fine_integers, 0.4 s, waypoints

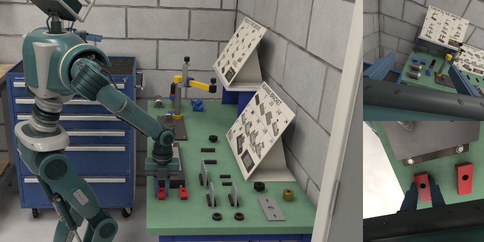R 164 -550 13, -1 0 -100, 86 -52 -1, 24. L 386 400 357, 87 -48 -12, -47 -88 8, 110. Base. Camera -507 -1571 750, 55 75 -36, 82 -58 4
16355,-54997,1349,-27325,-15431,77,2379,38617,39974,35728,20588,-4418,17805,11000,0,0,0

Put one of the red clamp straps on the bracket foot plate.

16355,-54997,2549,-27327,-15431,72,0,38615,39974,35735,20587,-4419,17806,11000,-41,-24,-4
